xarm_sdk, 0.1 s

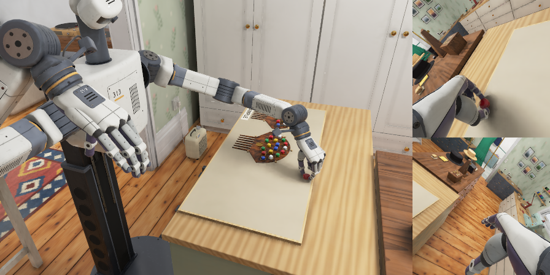R 400 -400 442, 0 0 -100, 100 0 0, 96, tips 15 -12 123, 21 106 124, 4 106 125, -13 107 122, -28 104 102. L 702 214 29, 0 0 -100, -82 58 1, 11, tips 15 -28 124, 16 -64 125, 6 -44 72, -10 -40 64, -21 -39 58. Base. Camera 738 -768 759, -34 78 -52, 92 38 -4
right.set_servo_cartesian([400.1, -400.3, 442.0, -180.0, 0.0, 89.9])
right.set_gripper_position(850)
right.move_thumb(15.0, -12.0, 123.1)
right.move_index(21.1, 105.6, 124.2)
right.move_middle(3.9, 106.3, 125.3)
right.move_ring(-12.5, 106.7, 121.6)
right.move_little(-28.1, 104.4, 102.2)
left.set_servo_cartesian([701.7, 213.9, 29.3, 179.7, 0.0, -125.1])
left.set_gripper_position(94)
left.move_thumb(15.1, -28.2, 124.0)
left.move_index(15.7, -64.1, 124.8)
left.move_middle(6.2, -43.6, 72.2)
left.move_ring(-10.2, -40.4, 64.2)
left.move_little(-21.2, -39.2, 58.3)
base.move(0.0, 0.0, 0.0)

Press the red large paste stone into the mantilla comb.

right.set_servo_cartesian([399.8, -400.1, 442.0, -180.0, 0.0, 89.9])
left.set_servo_cartesian([695.5, 218.9, 48.3, 180.1, -0.3, -124.6])
left.set_gripper_position(0)
left.move_thumb(16.1, -42.2, 120.0)
left.move_index(16.7, -52.1, 120.8)
left.move_middle(6.2, -43.6, 69.2)
left.move_ring(-10.2, -40.4, 61.3)
left.move_little(-20.5, -39.2, 56.4)
base.move(0.0, -0.1, 0.0)
